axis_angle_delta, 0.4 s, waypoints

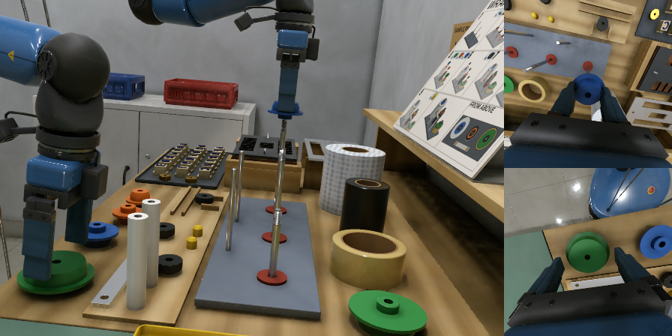R 271 -330 47, -10 1 -99, 0 100 1, 94. L 536 -4 217, 0 0 -100, 0 100 0, 48. Base. Camera 525 -860 303, -5 97 -24, 99 7 8

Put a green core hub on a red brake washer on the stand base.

right position: -0.1 -0.1 -1.0; rotation: -0.90 -0.43 -0.04 0.5
left position: 0.0 0.1 -0.3; rotation: -0.83 -0.49 0.27 0.1; gripper: 3.8
base: 0.0 0.0 0.0
